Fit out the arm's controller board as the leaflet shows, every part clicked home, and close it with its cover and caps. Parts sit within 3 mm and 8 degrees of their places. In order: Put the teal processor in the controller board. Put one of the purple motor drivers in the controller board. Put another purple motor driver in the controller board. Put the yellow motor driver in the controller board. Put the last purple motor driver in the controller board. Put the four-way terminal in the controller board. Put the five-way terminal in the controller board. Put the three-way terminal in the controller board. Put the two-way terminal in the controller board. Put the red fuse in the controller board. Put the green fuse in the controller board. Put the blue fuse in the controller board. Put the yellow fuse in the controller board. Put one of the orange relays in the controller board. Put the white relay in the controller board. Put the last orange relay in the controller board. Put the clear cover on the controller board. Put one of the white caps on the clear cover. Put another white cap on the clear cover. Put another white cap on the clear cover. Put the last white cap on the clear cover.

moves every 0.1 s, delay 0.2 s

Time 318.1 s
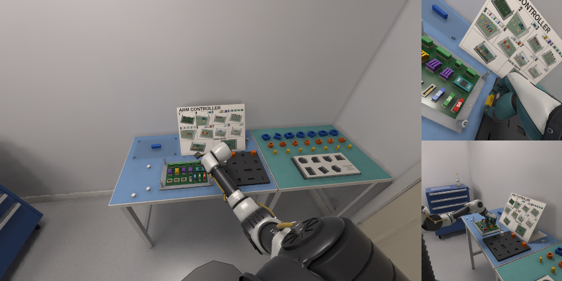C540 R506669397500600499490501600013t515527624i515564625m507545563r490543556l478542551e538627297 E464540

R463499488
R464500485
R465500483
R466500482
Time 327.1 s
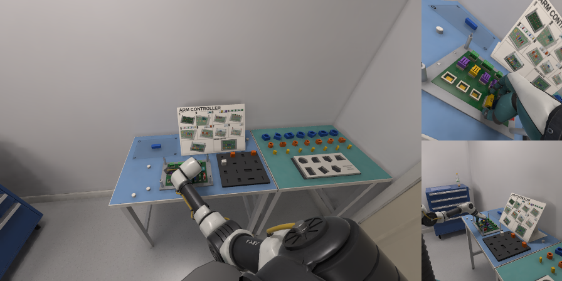C540 R476680385499600500490500599025t515519624i515574625m506544574r490540564l478540559e513628289 E464540

R500495499
R500493499
R500492498
R501492498
R500492498
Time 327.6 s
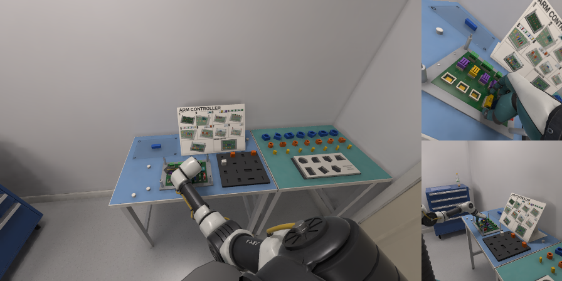C540 R476679385499600500490500599025t515519624i515574625m506544574r490540566l479539560e513628288 E464540

R500492499
R500490499
R501486500
R504483501
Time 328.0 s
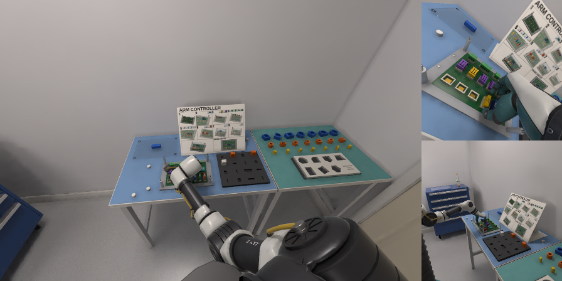C540 R476676385499600500490500599025t515519624i515574625m506544574r490540566l479539560e514628288 E464540

R510484506
R518488511
R525493516
R530496518
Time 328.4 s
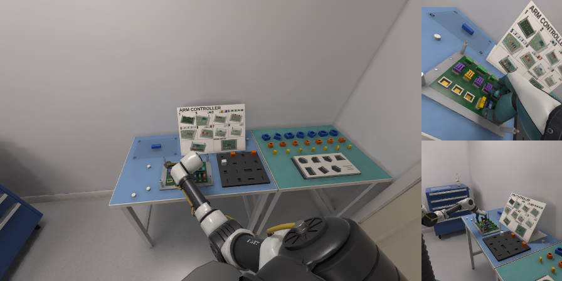C540 R478671386499600500490500599025t515519624i515574625m506544574r490540566l479539560e515628289 E464540

R532496518
R533496517501501500500
R533497515
R535497513
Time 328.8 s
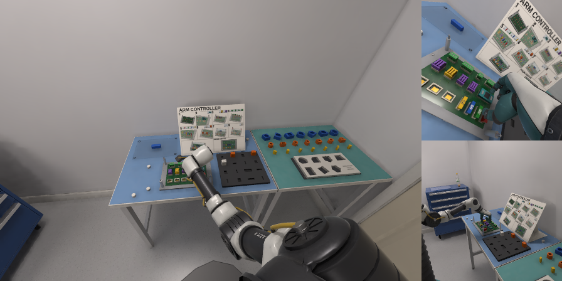C540 R489670393499600500490500599025t515519624i515574625m506544574r490540566l479539560e523627295 E464540

R535497511
R536497510
R536495508
R536493507
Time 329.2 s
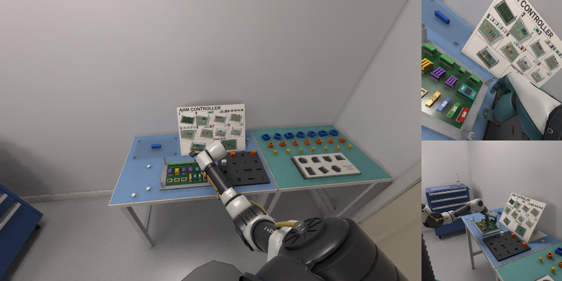C540 R503669399499600500490500600025t515519624i515574625m506544574r490540566l479539560e534626299 E464540

R536493507
R537494507
R536494506
R533494505
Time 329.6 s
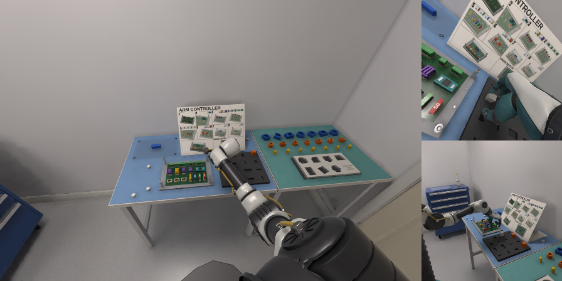C540 R518668403499600500490500600025t515519624i515574625m506544574r490540566l479539560e546623302 E464540

R526494504
R520495503
R513496502
R508498500
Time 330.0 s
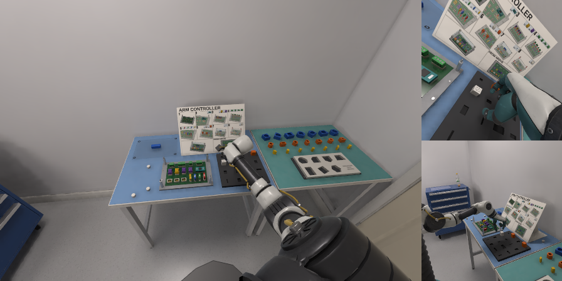C540 R531666405499600500490500600025t515519624i515574625m506544574r490540566l479539560e556619303 E464540

R503498499
hold
hold
hold
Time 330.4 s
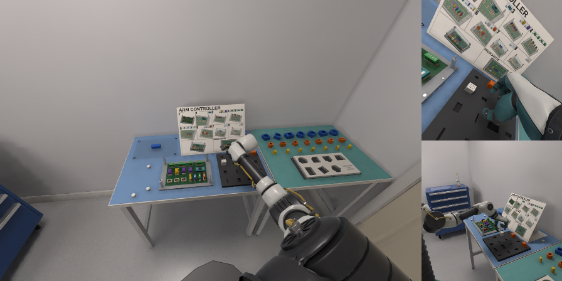C540 R535666406499600500490500600025t515519624i515574625m506544574r490540566l479539560e559618303 E464540

Rt500499500i500502500m500500501
Rt500492502i501511502m500501513
Rt500481501i501521501m499516537
Rt500473499i505523500m499540547
Rt500477497i506520497m500554535
R500498499i507512497m501547514
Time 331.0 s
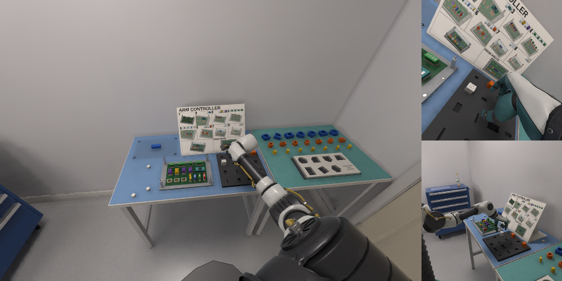C540 R535665406499600500490500600039t515511626i516585627m506545590r490540566l479539560e559618303 E464540

Rm501527502
Ri502504499
hold
hold
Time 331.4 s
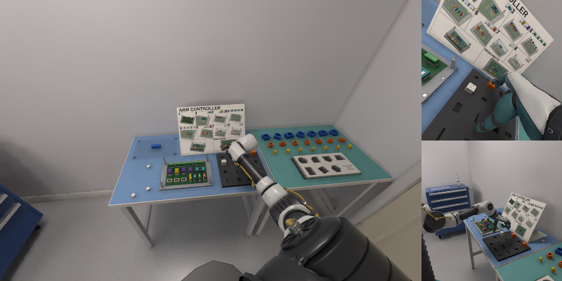C540 R535665406499600500490500600096t515489623i523602625m506603625r490540566l479539560e559618303 E464540

hold
Re502503502
Re503506503
R499498499e505508503
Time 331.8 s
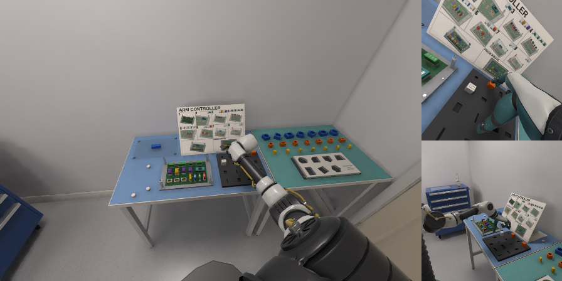C540 R535665406499600500490500600096t515488623i524605625m506606625r490540566l479539560e559618303 E464540

Re506508504
R500496499e507510504
Re509511504
Re509512505
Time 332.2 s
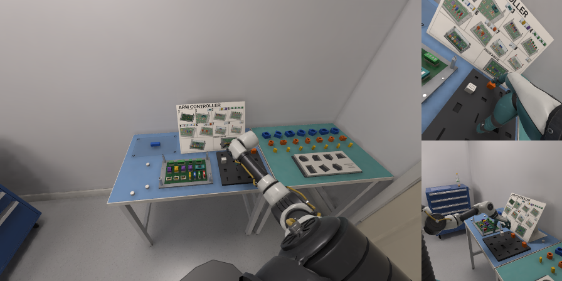C541 R536661405499600500491500600096t515488623i524605624m506606625r490540566l479539560e562617303 E464540

Re510512506
Re510513506
Re511512507
Re511511507
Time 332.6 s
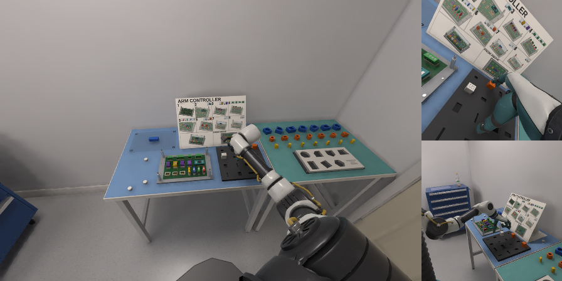C541 R537653404500600500491500600096t515488623i524605624m506606625r490540566l479539560e566614303 E464540

Re511510507
Re511509508
Re512509507
Re512507509
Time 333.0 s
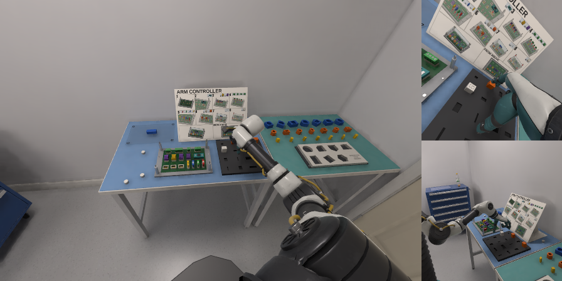C542 R539644401500600501491499600096t515488623i524605624m506606625r490540566l479539560e573609303 E464540

Re512506508
Re512504508
Re513503508
Re514501508
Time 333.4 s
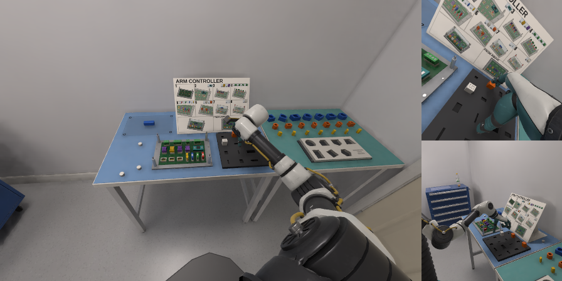C544 R541634398500600500491500600096t515488623i524605624m506606625r490540566l479539560e580603303 E464540

Re514499508
R499499499e514497508
Re511496506
Re508496504
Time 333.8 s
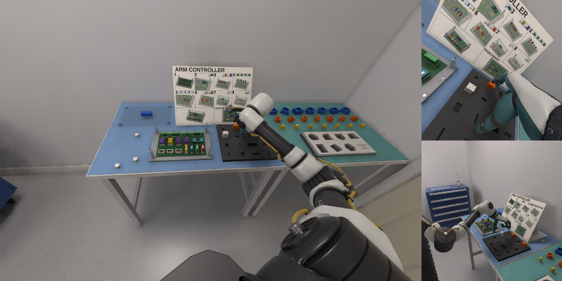C545 R544625395500600500491500600096t515488623i524605624m506606625r490540566l479539560e588594302 E464540

hold
Re503499501
hold
hold
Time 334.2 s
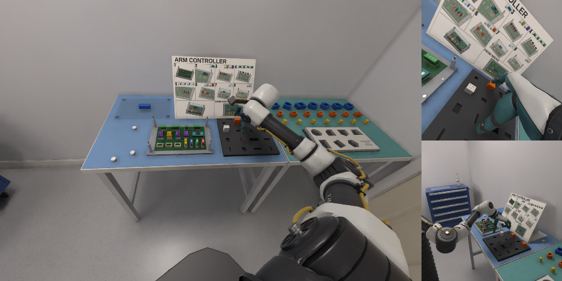C546 R546619392499600500491499600096t515488623i524605624m506606625r490540566l479539560e593587301 E464540

hold
hold
hold
hold
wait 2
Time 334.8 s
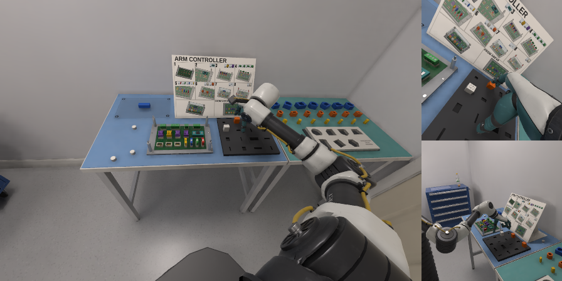C547 R546618392499600500491500600096t515488623i524605624m506606625r490540566l479539560e594586301 E464540

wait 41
R503498500t500504501i500497501m500498500
R506499503t500517502i500488501m500488500
R512499507i500488501
R517499511t500514501i500490500m500488500
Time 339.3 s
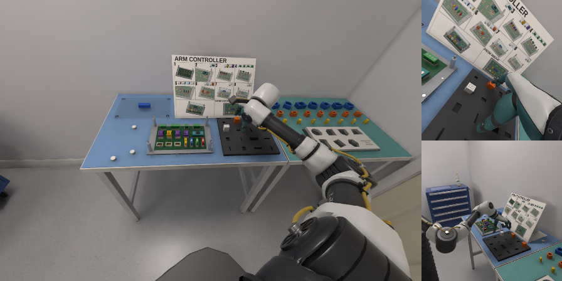C547 R547619393500600500491500600096t515490623i524603625m506605625r490540566l479539560e594586301 E464540

R523499516t500511500i500491499m500488500
R525499518t500511500i500490500m500488500
R527498519500500499500t500511500i500490500m500488500
R528499519t500510500i500488500m500488500
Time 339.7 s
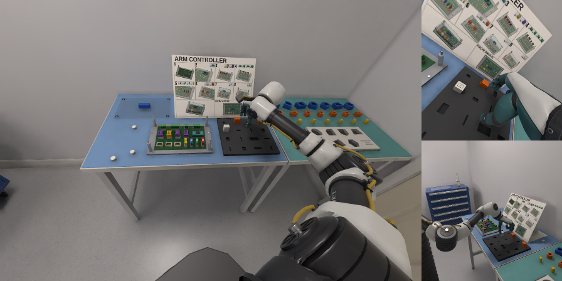C547 R554619398499600500491500600064t515509625i524588626m506588625r490540566l479539560e595583302 E464540

R527499519t500509500i500489500m501488500
R527500519t500501499i500498499m500498499
R528499520t501513497i499493499m500493498r500500498l500500498
R527499520t500503499i500497499m500498499r500501500l500501500
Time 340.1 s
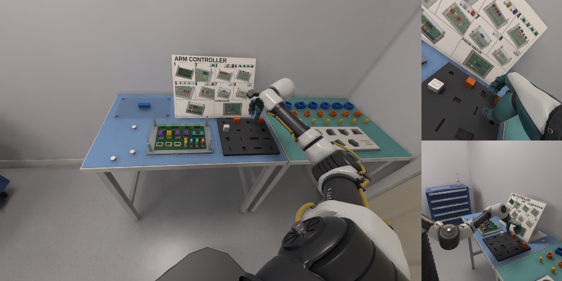C547 R566620406500600500491500600037t515521625i524574626m506573625r490540566l479539560e592584305 E464540

R525500519t501514497i499491499m500491498r500500498l500500499
R523503518t500497501i501499500m500500501r500500501l500500501
R516509512t500506499i500497500m500497500r500500499l500500499
R509513505t499493502i501502501m500503502r500500501l500500501
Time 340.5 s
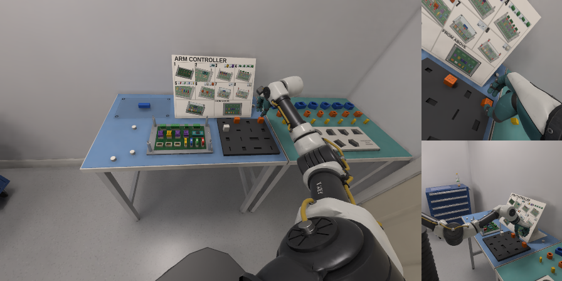C547 R577621415500600499491500600023t516530623i523568624m506567624r490540565l479539559e584586310 E464540

R504513500r500500501
R501509498
R500504498
hold
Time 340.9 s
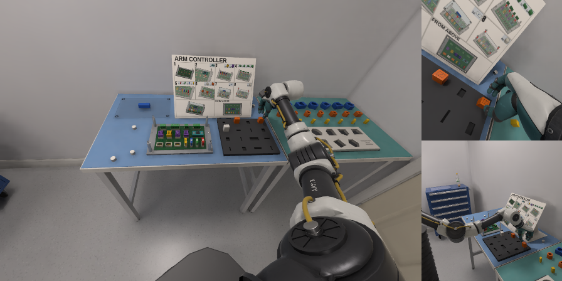C547 R581626418500600500491500600029t515525624i524569625m506569625r490540566l479539559e578587314 E464540

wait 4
R500497497
hold
hold
hold
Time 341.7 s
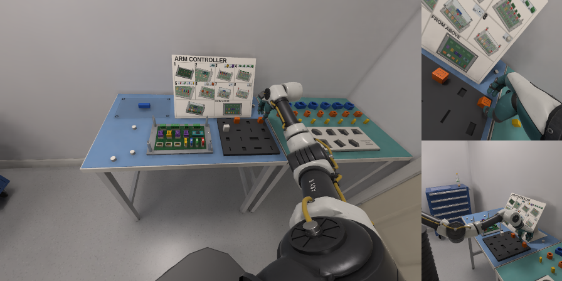C547 R581627418500600500491500600031t515524624i524569625m506570626r490540566l479539560e578587313 E464540

R500500498
R500503498500501500500
R499506498
R499507498
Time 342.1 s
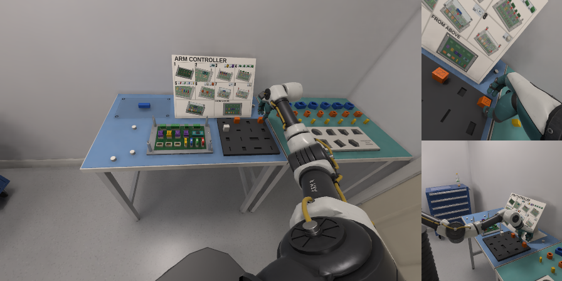C547 R581628418500600500491500600031t515524624i524569625m506570626r490540566l479539560e578588313 E464540

R499508498
R500508497
R500507497
R500504498
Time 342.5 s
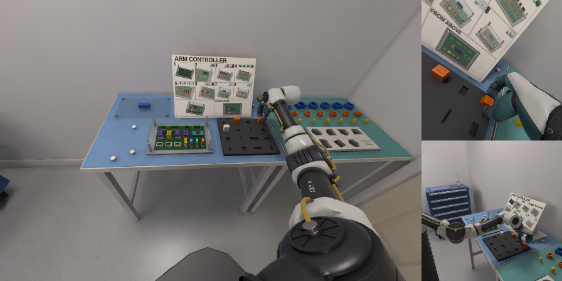C547 R581631418500600500492500600031t515524624i524569625m506570626r490540566l479539560e577589313 E464540

hold
R499498498
hold
R500498498
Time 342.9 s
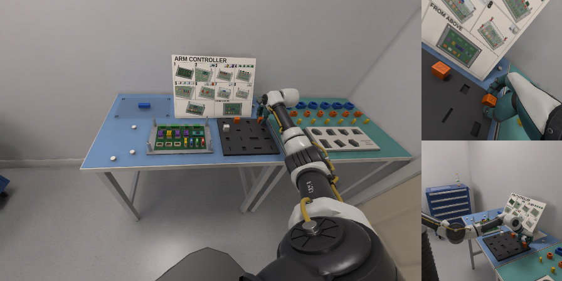C547 R581634417500600500492500600031t515524624i524569625m506570626r490540566l479539560e577590313 E464540

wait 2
Rt500506500i500495500m500495500
hold
Rt500506500i500495500m500494500
Rt500505500i500495500m500494500
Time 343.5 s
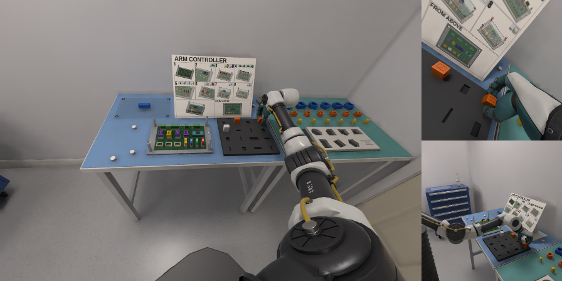C547 R581634418500600500492500600029t515525624i524569625m506569626r490540566l479539560e577590313 E464540

Rt500499500i500495500m500494500
Rt500499500i500495500m500499500
Rt501508498i499497499m500497498
Rt502522493i498494497m500493496r500500498l500500498
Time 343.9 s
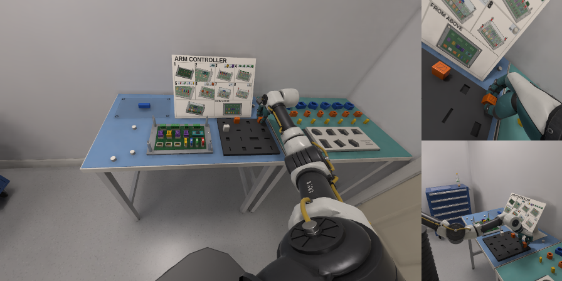C547 R581634418500600500492500600018t515529625i524562626m506562626r490540566l479539560e577590313 E464540

Rt504531488i498489495m499487494r500500497l501500497
Rt504532486i498486494m499485493
Rt503530487r500500497l501501497
Ri497485495r500500497
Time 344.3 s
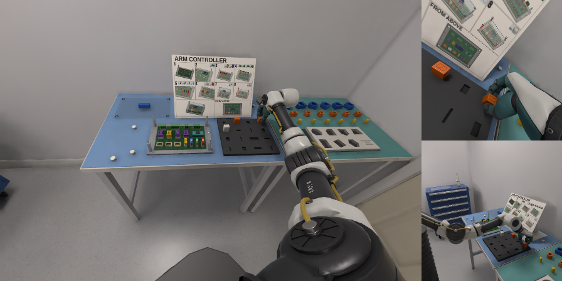C547 R581634417500600500492500600015t515532624i524562625m506561625r490540564l479539558e577590313 E464540

R499495498t503529488l500500498
R499493498r500500497l500500498
R500492498
R500493498r500501497l500501498
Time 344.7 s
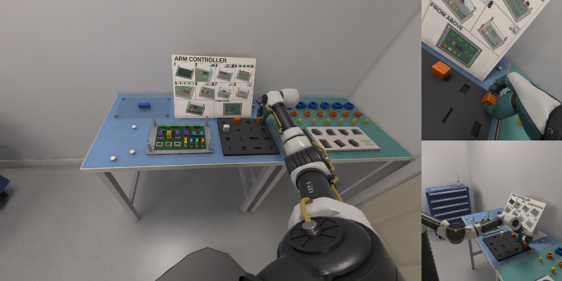C547 R581634417500600500492500600014t515532624i523562625m506561625r490540561l479540555e577590313 E464540

R500493498
R500492498
R500493498r500501498l500501498
R499493498
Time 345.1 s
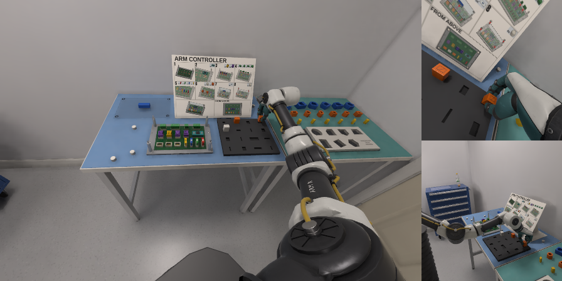C547 R581631417500600500492500600014t515532624i523562625m506561625r490541558l479541553e577589313 E464540

R499491498
R499488498r499502499
R499485497
R497482496
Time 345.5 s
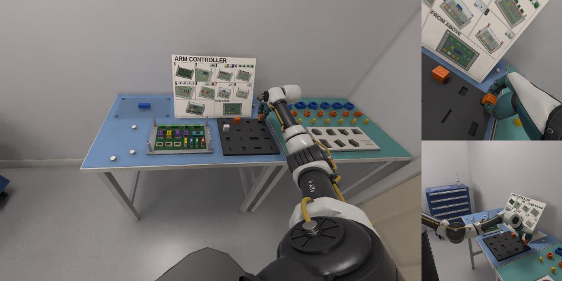C547 R581629418500600500492500600014t515532624i523562625m506561625r490542556l478542551e578588313 E464540

R494483495
R488486493
R480491489
R473495485
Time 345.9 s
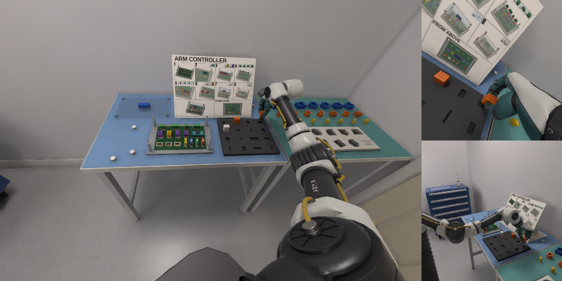C547 R579624417500600500492500600014t515532624i523562625m506561625r490543556l478542551e579587313 E464540

R469497483
R467497482
R466498482
R466498483
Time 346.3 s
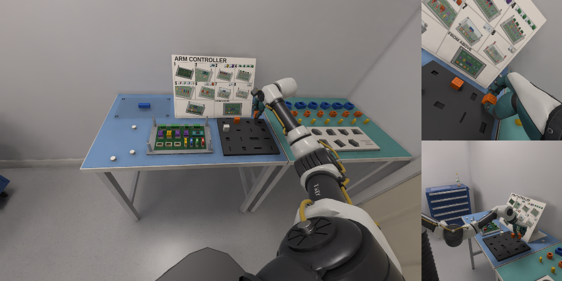C547 R569622412501600500492500600014t515532624i523561625m506561625r490543556l478542551e583589309 E464540

R466498483500499501500
R466498482t502529488
R467497483
R467497484501500500500
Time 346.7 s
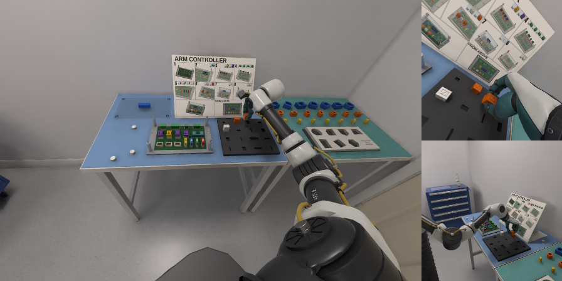C547 R556622406500600500492500600014t515532624i523561625m506561625r490543556l478542551e582593307 E464540

R466497484
R465498483
R466499483
R466499483
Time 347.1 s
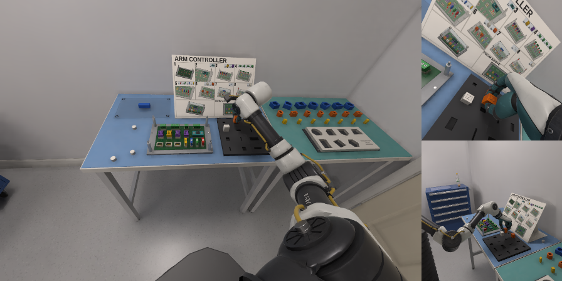C547 R542621400500600501492499600014t514532624i523561625m506561625r490543556l478542551e576600305 E464540

R467499483500499500500
R466499483
R466499482501500500500
R466498482
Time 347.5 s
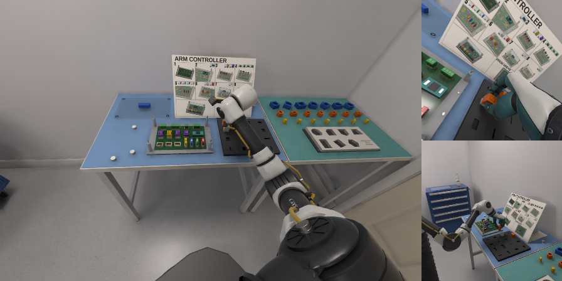C547 R528622394500600501491499600014t514532624i523561625m506561625r490543556l478542551e564609304 E464540

R466498483
R466498484500499500500
R466498484
R467498484
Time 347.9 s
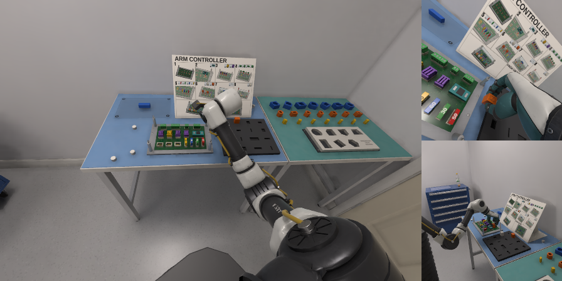C547 R514622387500600502491498600014t514532624i523561625m506561625r490543556l478542551e549616301 E464540

R467498484
R467498484
R466499484
R465498484
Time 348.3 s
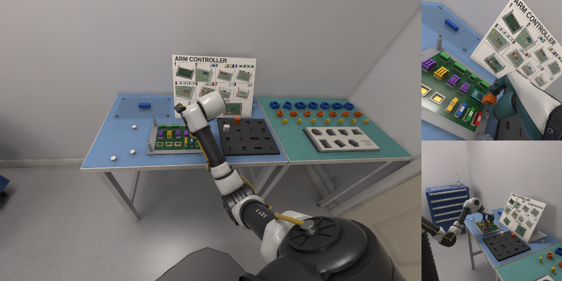C546 R501622381500600502491498600014t514532624i523561625m506561625r490543556l478542551e532620297 E464540

R467499484
R468498484
R473500486
R479502489
